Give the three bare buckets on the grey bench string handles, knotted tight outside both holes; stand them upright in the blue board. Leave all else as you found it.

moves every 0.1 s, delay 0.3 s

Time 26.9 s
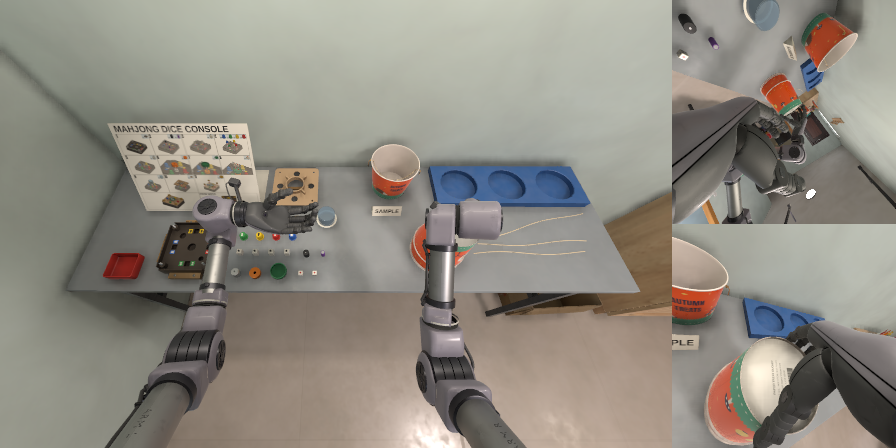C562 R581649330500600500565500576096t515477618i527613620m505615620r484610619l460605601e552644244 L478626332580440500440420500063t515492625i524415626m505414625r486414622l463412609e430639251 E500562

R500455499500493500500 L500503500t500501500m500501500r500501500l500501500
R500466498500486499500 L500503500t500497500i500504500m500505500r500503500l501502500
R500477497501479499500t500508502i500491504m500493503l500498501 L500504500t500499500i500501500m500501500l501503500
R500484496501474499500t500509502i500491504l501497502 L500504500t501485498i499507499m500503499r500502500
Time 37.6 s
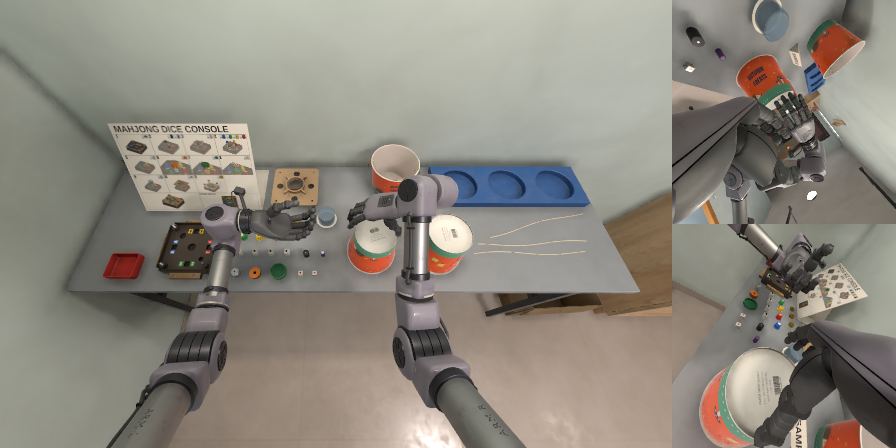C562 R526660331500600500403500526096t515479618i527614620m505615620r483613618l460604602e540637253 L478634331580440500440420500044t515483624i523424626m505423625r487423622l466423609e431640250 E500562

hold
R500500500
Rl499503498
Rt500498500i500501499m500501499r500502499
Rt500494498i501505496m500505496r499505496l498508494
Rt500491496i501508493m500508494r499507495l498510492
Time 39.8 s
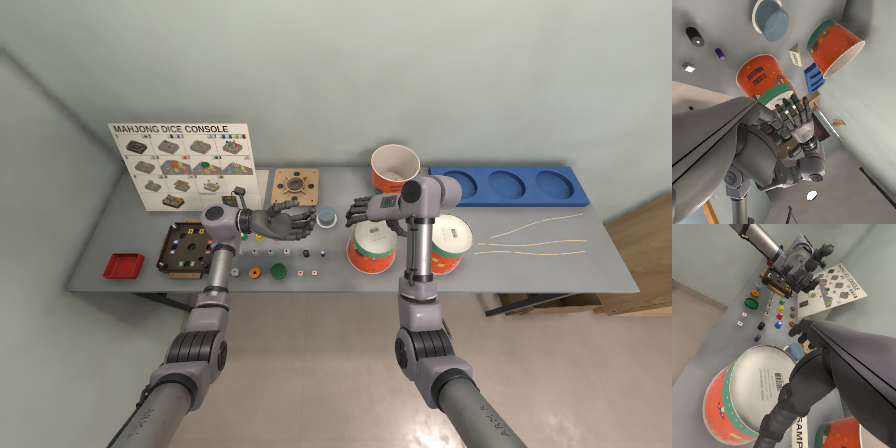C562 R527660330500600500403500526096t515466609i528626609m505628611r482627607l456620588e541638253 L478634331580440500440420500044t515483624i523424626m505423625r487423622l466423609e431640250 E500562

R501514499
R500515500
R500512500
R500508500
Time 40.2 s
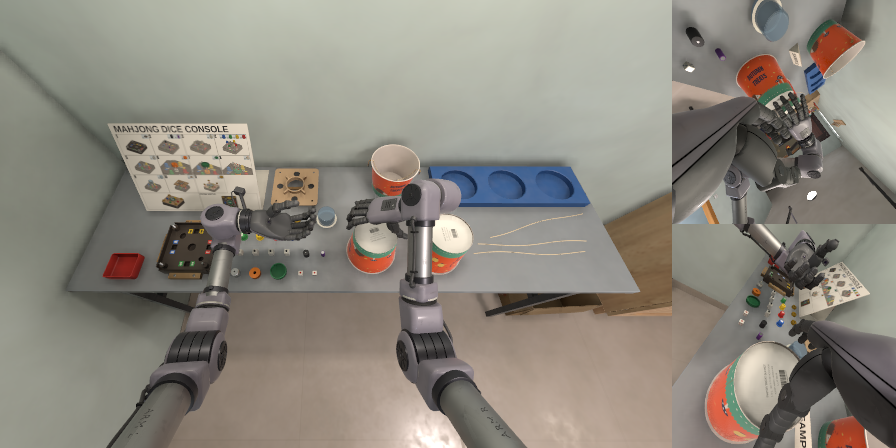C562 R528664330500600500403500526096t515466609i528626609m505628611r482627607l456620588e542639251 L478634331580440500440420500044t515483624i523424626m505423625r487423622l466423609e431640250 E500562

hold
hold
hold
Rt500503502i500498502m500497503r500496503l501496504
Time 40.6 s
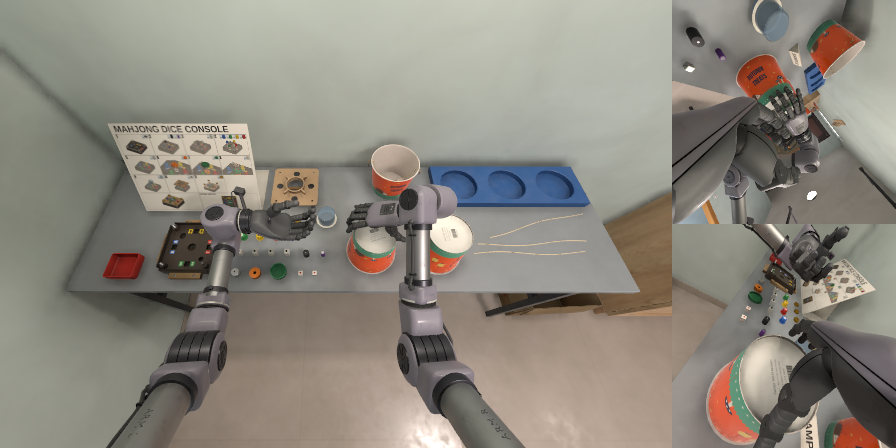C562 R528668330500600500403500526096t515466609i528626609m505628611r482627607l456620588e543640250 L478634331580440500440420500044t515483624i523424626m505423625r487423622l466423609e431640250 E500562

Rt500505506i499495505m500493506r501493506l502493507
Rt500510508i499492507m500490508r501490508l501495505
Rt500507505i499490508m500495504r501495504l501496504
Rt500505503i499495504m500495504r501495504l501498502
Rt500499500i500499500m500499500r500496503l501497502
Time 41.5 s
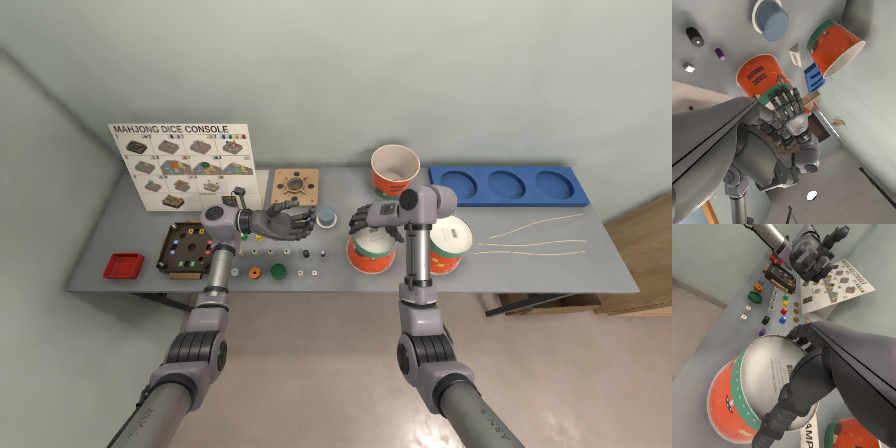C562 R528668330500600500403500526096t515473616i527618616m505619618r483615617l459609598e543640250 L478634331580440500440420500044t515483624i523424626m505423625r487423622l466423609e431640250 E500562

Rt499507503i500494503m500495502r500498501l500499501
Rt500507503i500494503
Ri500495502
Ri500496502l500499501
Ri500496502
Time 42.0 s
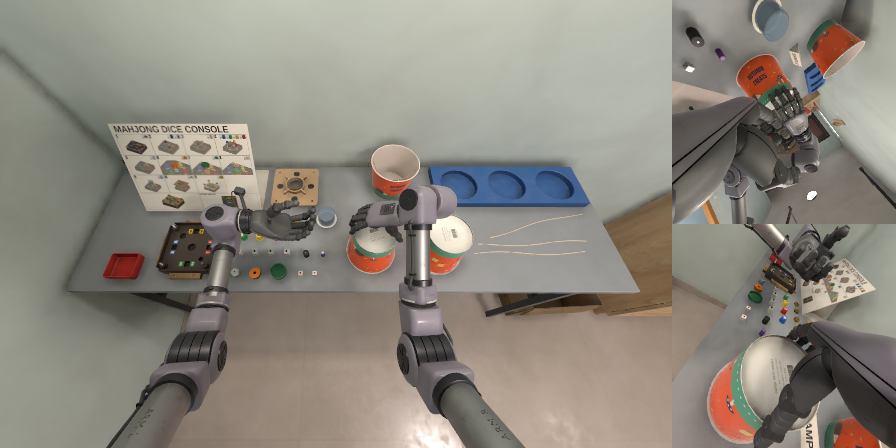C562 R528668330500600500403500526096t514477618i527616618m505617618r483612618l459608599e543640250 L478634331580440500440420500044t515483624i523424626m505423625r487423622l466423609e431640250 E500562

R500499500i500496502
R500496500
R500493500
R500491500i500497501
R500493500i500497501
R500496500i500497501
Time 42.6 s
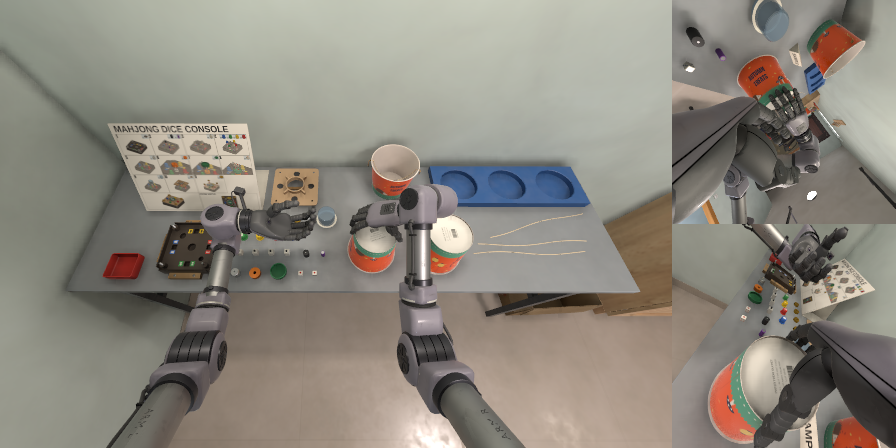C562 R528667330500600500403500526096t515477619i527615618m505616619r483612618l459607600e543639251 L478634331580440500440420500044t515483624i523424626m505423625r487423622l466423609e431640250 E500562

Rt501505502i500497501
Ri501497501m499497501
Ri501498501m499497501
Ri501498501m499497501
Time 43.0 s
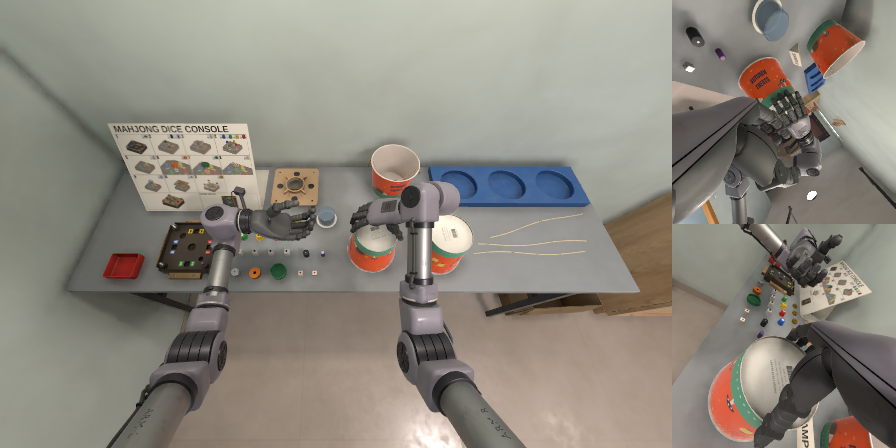C562 R528664330500600500403500526096t515478619i527615618m505616619r483612618l459607600e542639251 L478634331580440500440420500044t515483624i523424626m505423625r487423622l466423609e431640250 E500562

R500499500i501497501m499497501
R500497500t499504501i501497501m499497501
R500494500i501497501m499497501
R500493500i501498501m499497501l500499500
R500493500t500505502i501497502m499496502r500499501l500499501
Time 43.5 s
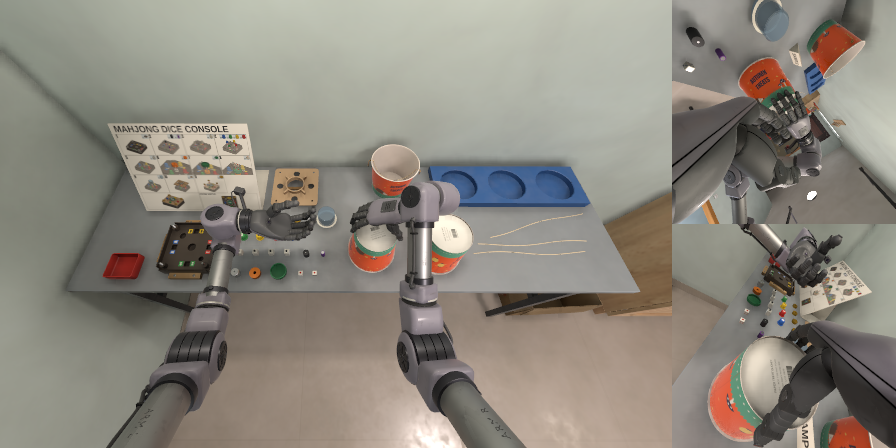C562 R528664330500600500403500526096t515479619i527614618m505615620r483612618l459607600e542639251 L478634331580440500440420500044t515483624i523424626m505423625r487423622l466423609e431640250 E500562

R500494500i501497502m499496502
R500496500i501497501m499496501r500498501l500499501
R500498500t501506502i501497501m499496501
Ri501497501m499496501r500499501
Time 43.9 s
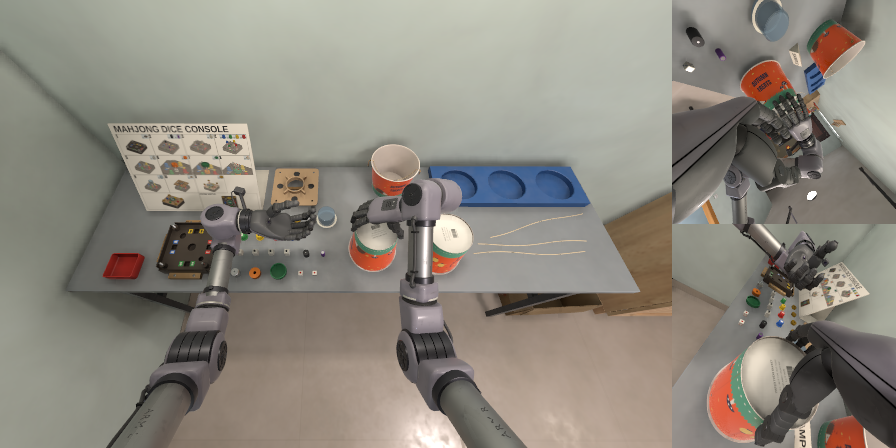C562 R528661330500600500403500526096t514480619i527613619m505614620r483611619l459606600e542638252 L478634331580440500440420500044t515483624i523424626m505423625r487423622l466423609e431640250 E500562

Rt501507502i501495502m499494502r500499501
Ri501496503m499495503r500496502l501497502
Rt500504501i501497502m499496502
R500499500t499502500i501498501m499496501
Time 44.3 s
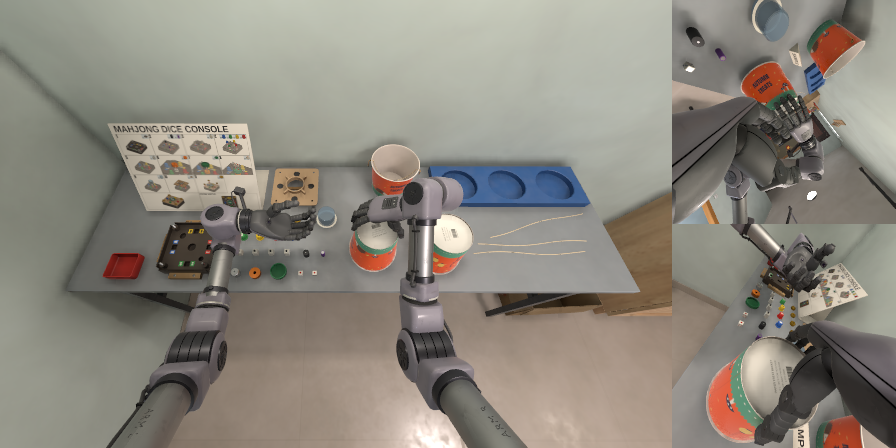C562 R528660330500600500403500526096t515480619i527613619m505613621r484610620l460605601e542638252 L478634331580440500440420500044t515483624i523424626m505423625r487423622l466423609e431640250 E500562

Ri501497501m499496501r500499500
R500498501i501498501m499496501
R500498500i501498501m499497501
R500497500i501498501m499497501
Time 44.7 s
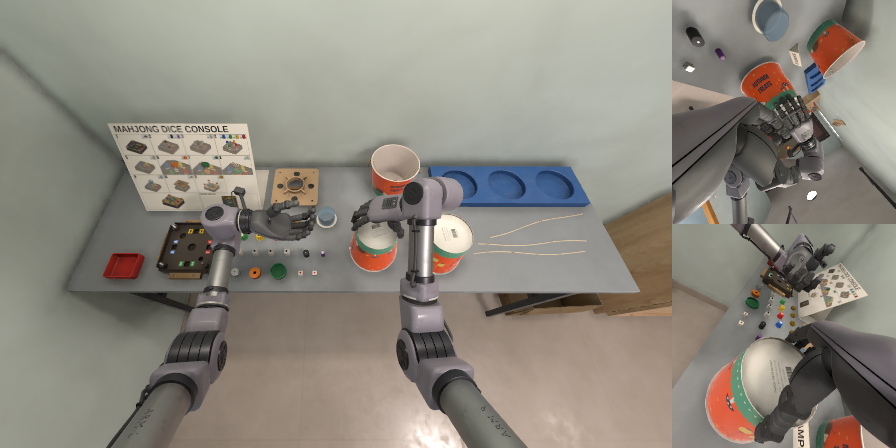C562 R528660330500600500403500526096t515481619i527612620m505612622r484607621l460602603e542638252 L478634331580440500440420500044t515483624i523424626m505423625r487423622l466423609e431640250 E500562

R500497500t500504501i501497501m499497501r500498501
R500497500i501498501m499497501
R500497500i501498501m499497500
R500497500i501498501m499497500
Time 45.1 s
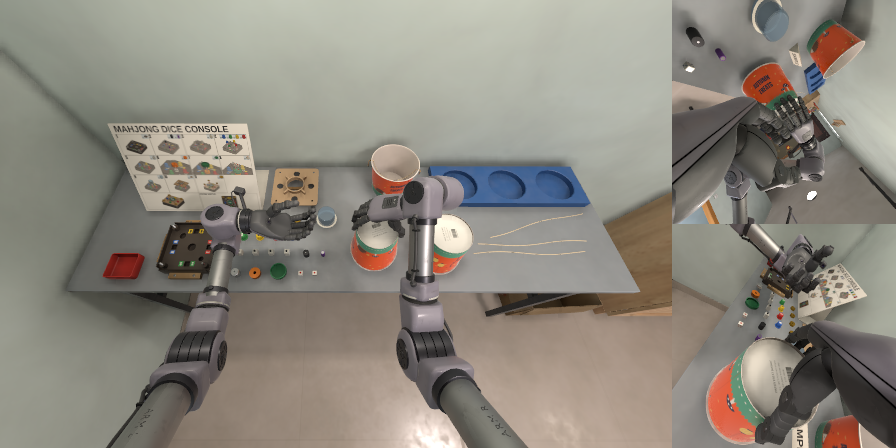C562 R528659330500600500403500526096t515481619i527612621m505612623r484607621l460602603e542638252 L478634331580440500440420500044t515483624i523424626m505423625r487423622l466423609e431640250 E500562

R500496500i501497501m499497500
Ri501497501m499497501r500498501
R500498500i501498501m499497501
Ri501498501m499498501
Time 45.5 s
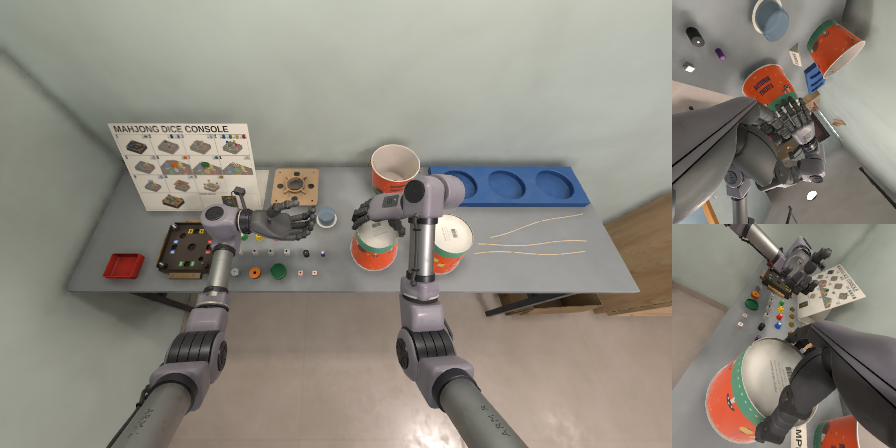C562 R528658330500600500403500526096t515482619i527612621m505612622r484606622l460602603e542638253 L478634331580440500440420500044t515483624i523424626m505423625r487423622l466423609e431640250 E500562

Ri501498501m499498500
Rt499503501i501498501m499498500
Ri501498501m499498500
Ri501498501m499498501
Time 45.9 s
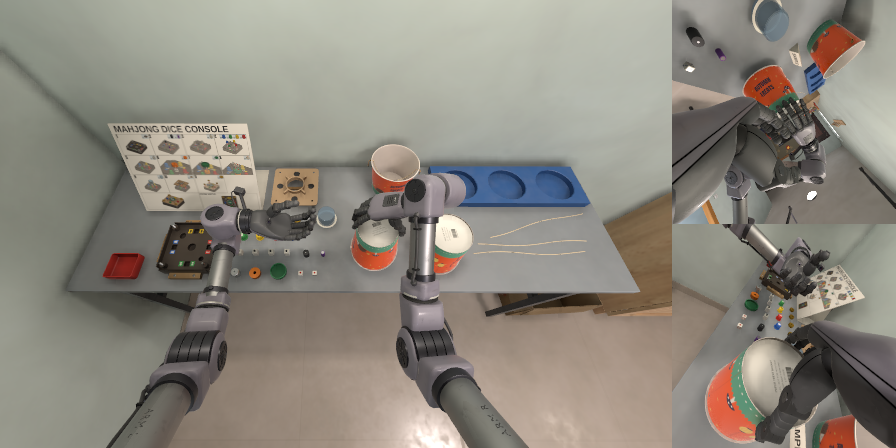C562 R528657330500600500403500526096t515482619i527612621m505611623r484606622l460602603e542638253 L478634331580440500440420500044t515483624i523424626m505423625r487423622l466423609e431640250 E500562

R500497501500499502500i501498501m499498501 L501502500t500497500i500504500m500503500r500504500l501503500
R502492500501498506500i501498501m499498501 L504505501t500498500i500502500m500501500l501504500
R506484500502497511500i501498501m499498500 L509510502t500494500i500504500m500501500
R510475500503495517500t500503501i501498501m499498500 L514517504t500498500i500501500m500502500l500501500
R512469500504493522500i501497501m499497500l500499501 L517522505i500502500m500501500l500501500
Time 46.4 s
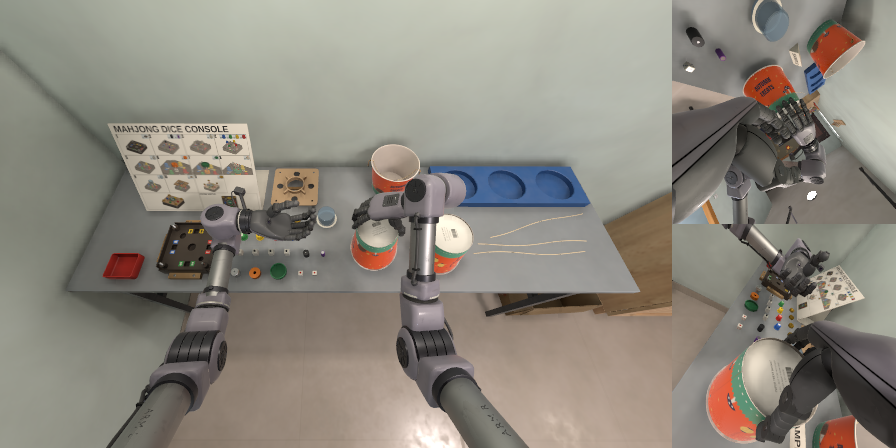C562 R528657330499600500403499525096t515483619i527612621m505611623r484606622l460602603e543637253 L478635331580440500440420500043t515483624i523425626m505424625r487424622l466423609e431640250 E500562

R513467500504492525500t500504502i501496501m499497501 L519524505501501499500t500495499i500504499m500503500
R512471499504491527500i501497501m499498501 L519525504t500501500i500501500m500499500
R512480500503491528500i501497501m499498501 L517522504500500500500t500497500i500502500m500501500
R512488501502492526500i501498501m499497501 L514517504t500502501i500498500
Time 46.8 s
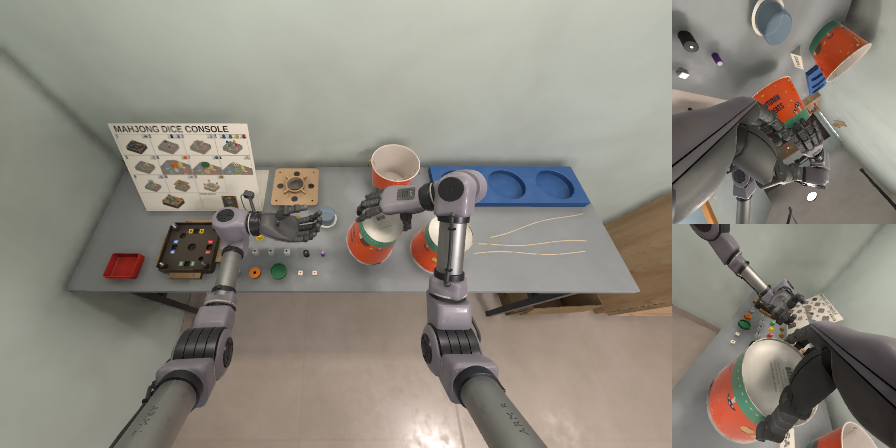C562 R531645330472596504405472516096t515483620i527611622m505611623r484605622l460601603e564637254 L485643333580440500440420500037t515479624i523428626m505426625r487427622l466426609e436638254 E500562

R511495501501494523500i501497501m499497500 L514510503
R507499501501495517500i501497501m499497500 L517500502i500498500
R503501500500497510500i501497501m499498500 L521490501
R501501500500499504500i501498501m499498501 L523485500
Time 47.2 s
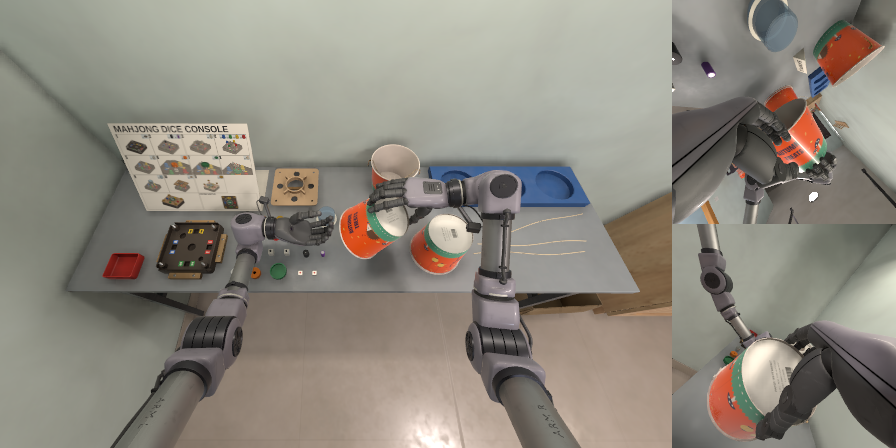C562 R535637330439579502421439503096t515484621i527611621m505611623r484606622l460601604e579634254 L492651335579439499439421500034t515477624i523429625m505427625r487427622l466427609e440635258 E500562

Rt500502500i501498501m499498501 L522484500
Ri501497501m499497501 L517487499
R500500500i501497501m499497500 L510492500
Ri501498501m499498501 L505496500t500496500i500503500m500503500r500504500l501503500
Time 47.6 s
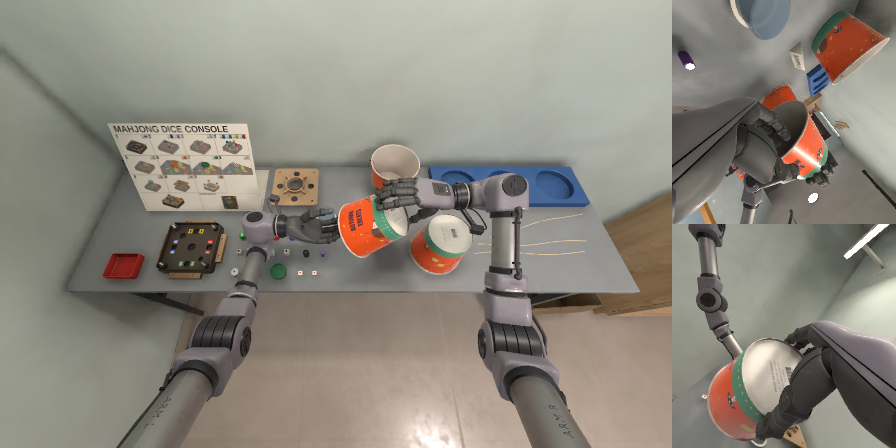C562 R536637330429570500430429500096t515484621i527611621m505611623r484606622l460601604e581633254 L501647335579439499439421500036t515478625i523428625m505427625r487427622l466427609e445637256 E500562

Ri501498501 L502498500t500494500i500505500m500504500r500505500l501504500
Rt499503501i501498501m499498501 Lm500505500r500505500l501505500
Rt499504501i501497501m499497500l500499500 Lt500495500i500505500m500504500r500505500l501505500
Ri501497501m499497500 Lt500495500i500505500m500504500r500505500l501505500
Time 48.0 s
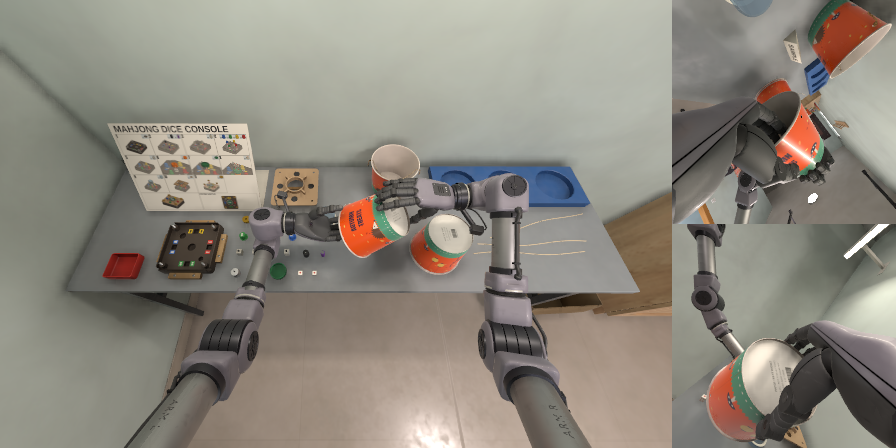C562 R536637330429570500430429500096t515484620i526611622m505611623r484605622l460601604e581633254 L504644335580439500439420500035t515478625i523428625m505428625r487428622l467427610e447637255 E500562

Ri501497501m499497500 Li500505500m500504500r500505500l501505500
Rt500503501i501497501m499497501 Lt500496500i500505500m500504500r500505500l501505500
Ri501497501m499497501 Lt500495500i500505500m500505500r500505500l501506500
Ri501497501m499497501 Lt500495500i500505500m500505500r500505500l501506500
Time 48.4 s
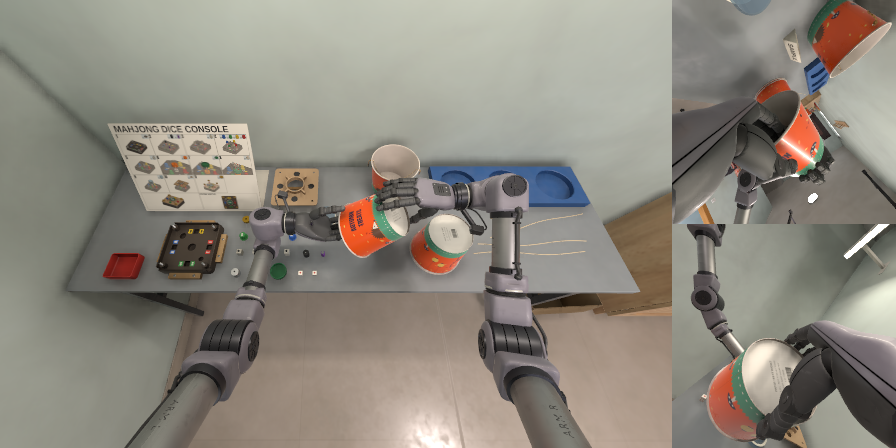C562 R536637330429571500429429500096t515484620i526610622m505610623r484605622l461600604e581633254 L505644335579439500439421500020t515470625i522435625m505434625r488435622l468434610e447637255 E500562

Ri501497501m499497501 Lt500495500i500505500m500505500r500505500l501506500
Ri501497501 Lt500495500i499505500m500505500r500505500l500501500
Ri501497501 Lt500495500i499506500m500505500r500506500
Ri501497501m499497500 Lt500495500i500501500m500505500r501506500
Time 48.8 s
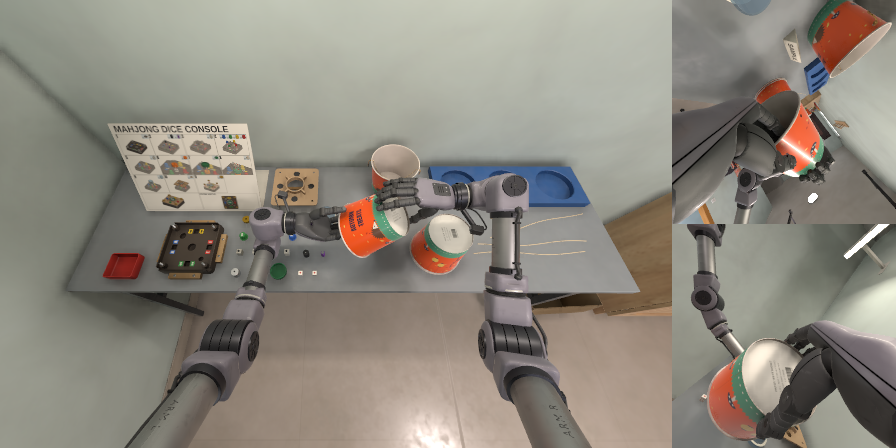C562 R536637330429570500430429500096t515485621i526610622m505610623r484605622l461600604e581633254 L505644335579439500439421500009t515465625i522441626m505440625r488441622l469441610e447637255 E500562

Ri501497501m499497500 Lt500495500m500505500
Ri501497501 Lt500498499i500504499m500499500r500503500l500501500
Ri501497502m499497501 Lt501494498i499507498m500500499r500502499
Ri501497501m499497501 Lt501494497r500503499l500502500
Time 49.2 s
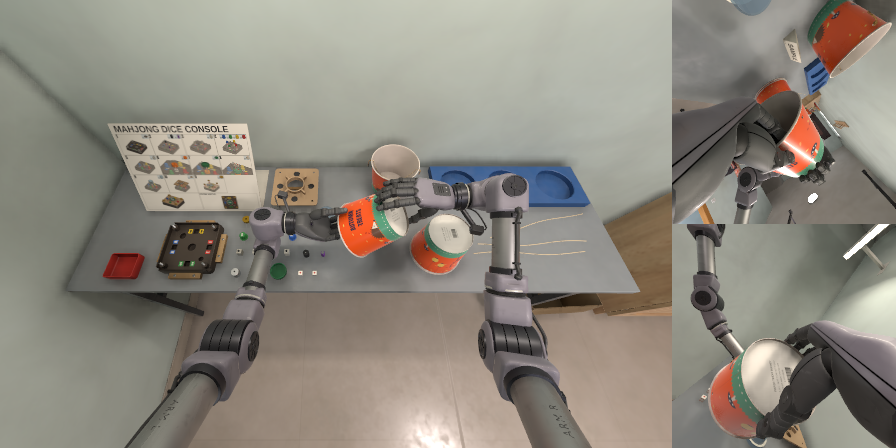C562 R536637330429570500430429500096t515485621i526610622m505611623r484605622l461600604e581633254 L505644335579439500439421500000t515460625i521444626m505445625r489447622l469441610e447637255 E500562

Ri501496501m499497501 Lt501493497
Ri501496502m499497501 Lt500494498l500502500
Rt500502500i501498501m500498500r500499500
Rt500501500i500500501m500499500r500499500 Ll500502500
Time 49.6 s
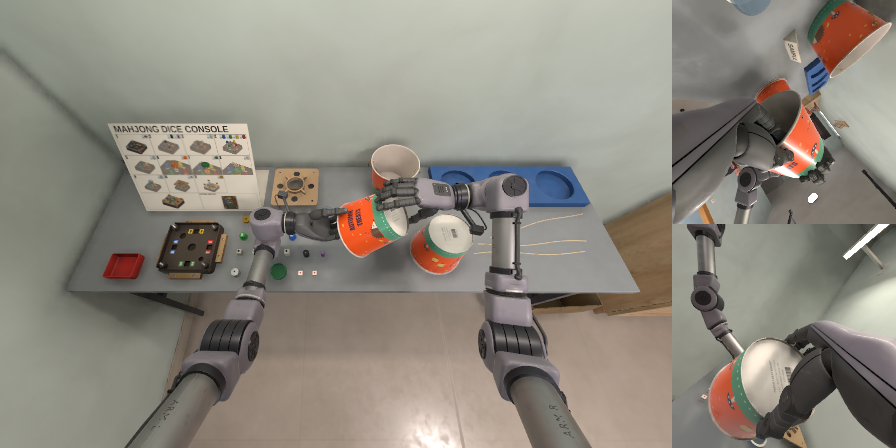C562 R536637330429570500430429500096t515484621i527611622m505611623r484606622l461600604e581633254 L505644335579439500439421500000t515458624i521446626m505446624r489449622l470443610e447637255 E500562

Rt500501500i500499500m500500499r500500499l500501500
Rt500501500i500499500l500501499
Rt499500500i500499500m500500499r500501500l500502499 Lr500502499l500502499
Ri500500499m500501499r500501500
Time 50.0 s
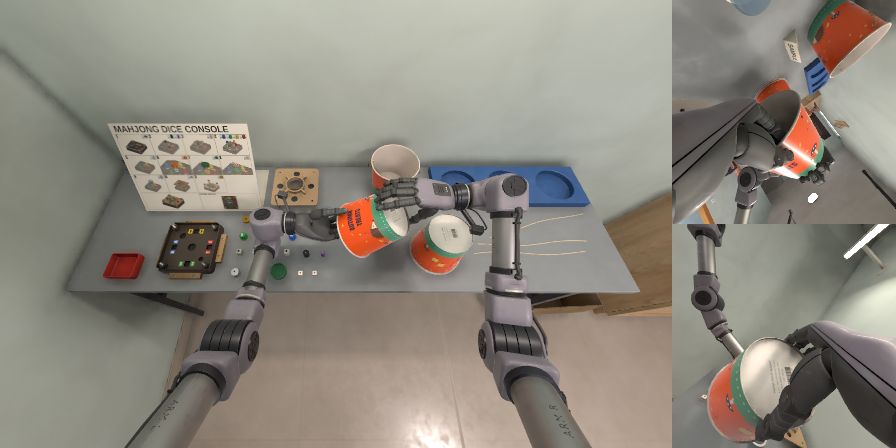C562 R536637330429570500430429500096t515482620i527614621m505613623r484607622l461601604e581633254 L505644335579439500439421500000t515458624i521446625m505446624r489450622l470445610e447637255 E500562

Rt499496498i500504497m500505497r499505498l499506497
Rt500491496i501508493m500508494r499509494l498510493 Lr500501500l500499500
Rt500488491i501510491m500510492r499512491l498510493
Rt500488490i501510492m500510492r499511491l497511490
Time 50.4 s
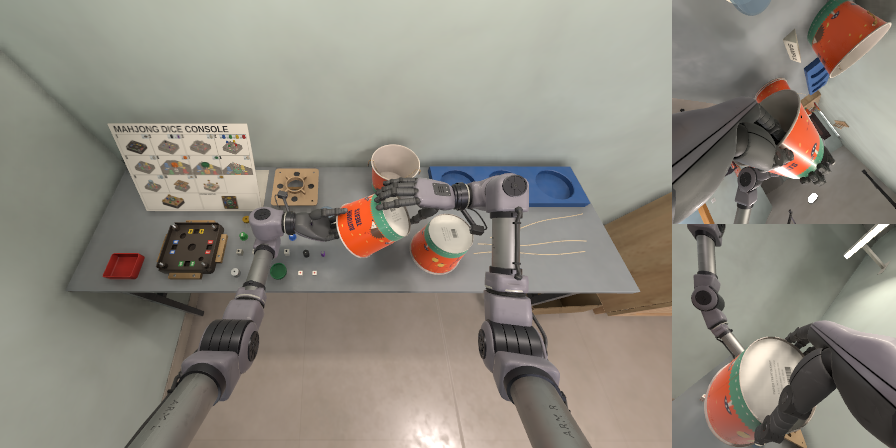C562 R536637330429571500429429500096t515480619i527614620m505615621r484609621l460603603e581633254 L505644335579439500439421500000t515458624i521447625m505446624r489450622l470446609e447637255 E500562

Rt500486488i501509492m500510492r499510492l497513487
Rt499481487i501507495m500507494r499508494
Rt499479487m500504496r499508493
Ri500501499l499503496
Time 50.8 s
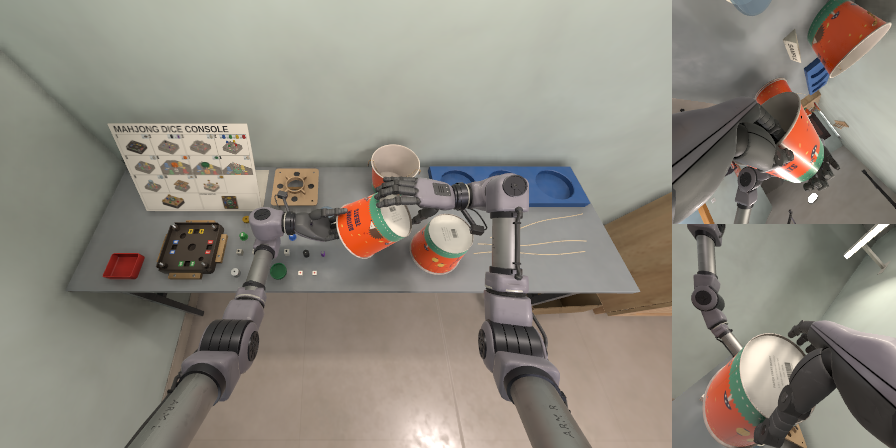C562 R536637330429571500429429500096t517482618i528625610m505626612r482621612l458614594e581633254 L504644335579439500439421500000t515458624i521446625m505446624r489450622l470445609e447637255 E500562

Rl499503496
Rt499494493
hold
hold
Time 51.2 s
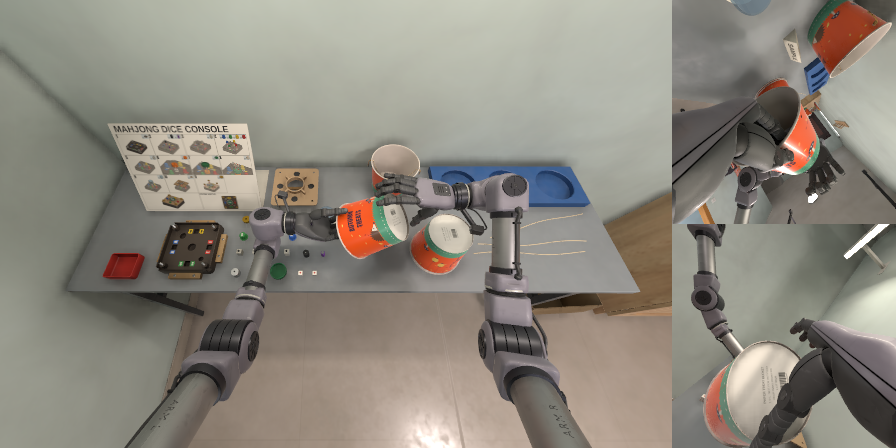C562 R536637330429571500429429500096t516466611i529630607m505631607r481630604l456621587e581633254 L505644335580439499439420500000t515459624i521446626m505446624r489449622l470445609e447637255 E500562

hold
Rt499499499
hold
hold
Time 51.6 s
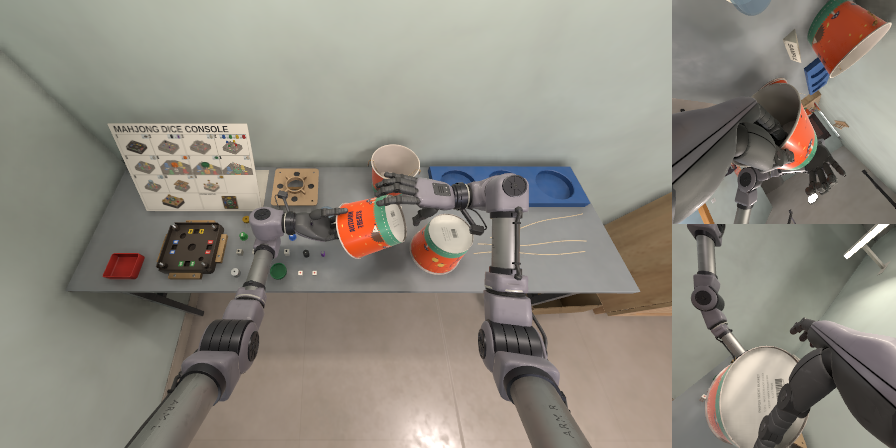C562 R536637330429570500430429500096t516464608i529630606m505631607r481631603l456623585e581633254 L505644335580439499439420500000t515459624i521446626m505446624r489449622l470445609e447637255 E500562

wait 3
Lt501493498r500503498
R502498500
R505495500
R511489500
R518483500 Lr500501499
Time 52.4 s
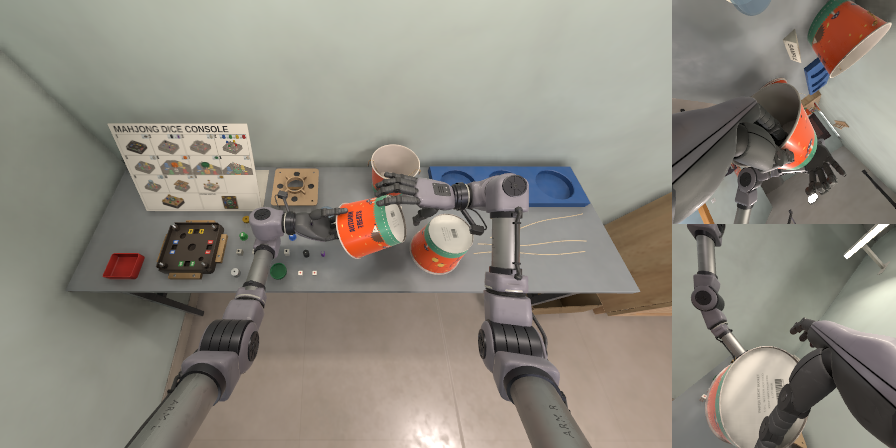C562 R536637330429570500430429500096t515463607i529630606m505631607r481631603l456623584e581633254 L505644335580439500439420500000t515459625i521446626m505446624r489450622l470445609e447637255 E500562

R523479500 L500498500497499500500
R525478499499501499500 L499495499492498501500
R524482498498502497500 L497491497483497503500
R521487497497503495500 L494486495474495505500
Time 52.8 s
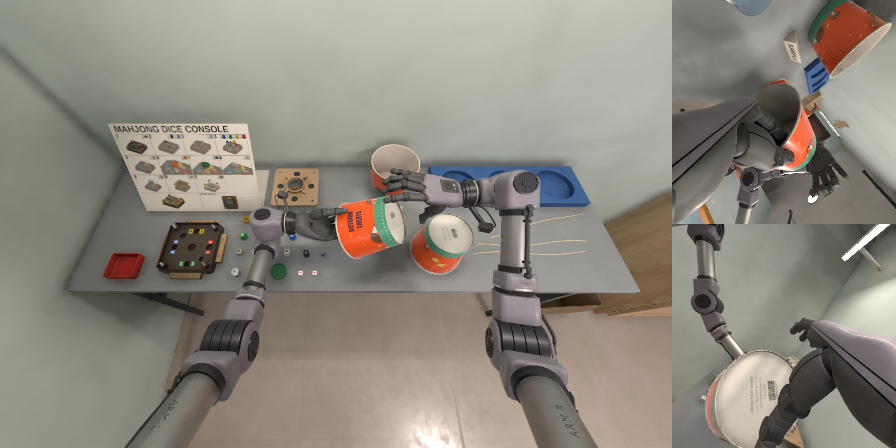C562 R540633330429571500429429500096t515463607i529630606m505631607r481631603l456623584e585631254 L505644335580439500439420500000t515459625i521446626m505446624r489449622l470445609e447637255 E500562

R520489496496504494500 L492481495468493507500
R521491496496505494500 L493479495465491506500
R521492496496505494500 L494479495464490505500
R520492496496505494500 L494480495464490504500
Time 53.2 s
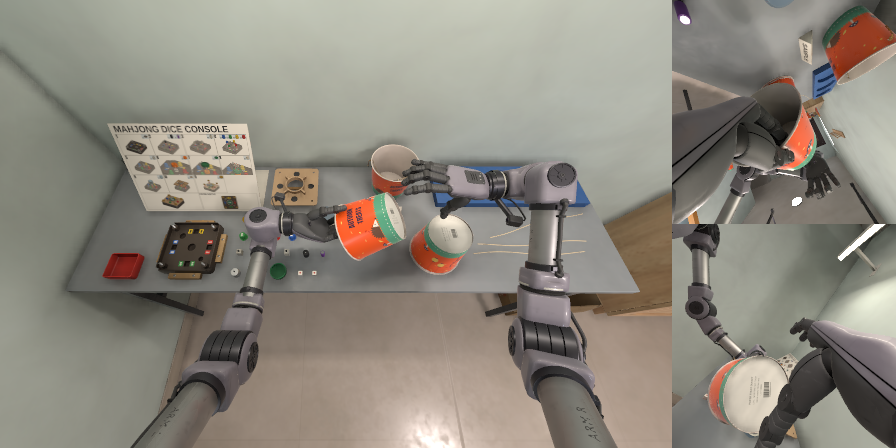C562 R550625329432573500427432504096t515463607i529630606m505631607r481631603l456623584e593626254 L503640335582445517443420516000t515459625i521446626m505446624r489449622l470445609e446641249 E500562

R520492496496505494500 L493481496464488504500
R520491496496505494500 L493483497464487504500
R519492496496504494500 L495487497466487502500
R519492496496504494500 L495489498466485501500
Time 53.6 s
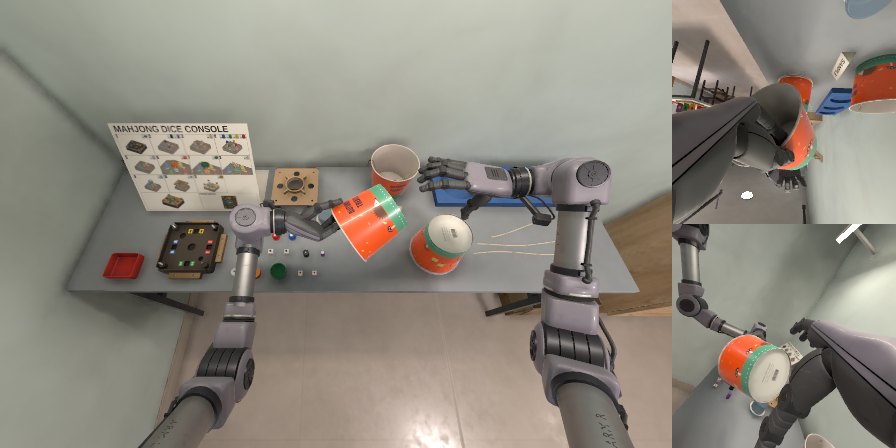C562 R560621327440580501421441515096t515463607i529630606m505631607r481631603l456623584e602623251 L500632334579475555444434550000t515459625i521446626m505446624r489449622l470445609e444645243 E500562

R519492497496504494500 L495492498465484501500
R517493497497504495500 L495493498466483501500
R511495498498503496500 L495493499467482500500
R506498499 L495494499468481499500
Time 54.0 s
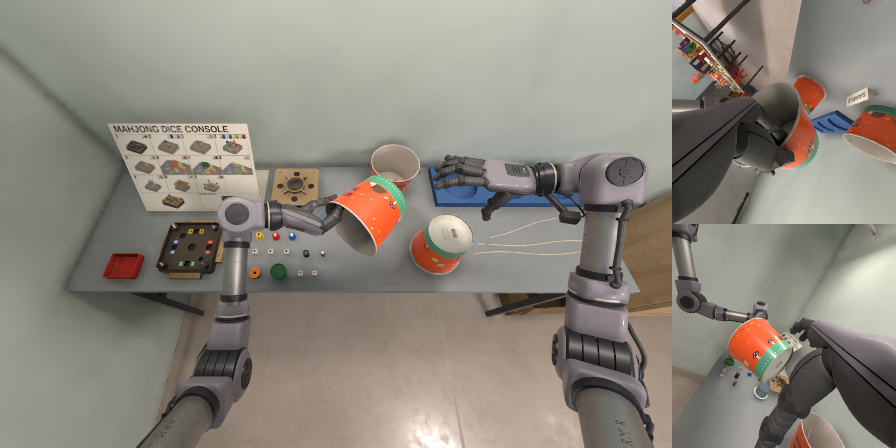C562 R569618325447585499417449523096t515463607i529630606m505631607r481631603l456623584e608619249 L497628333565511575433461564000t515459625i521446626m505446624r489449622l470445609e443644244 E500562

R502499500 L495495499469481498500
R500499500500500500500 L495494500469480498500t499493498i500504499r500501500
L495495500469479498500
R500500500 L494495500470477498500
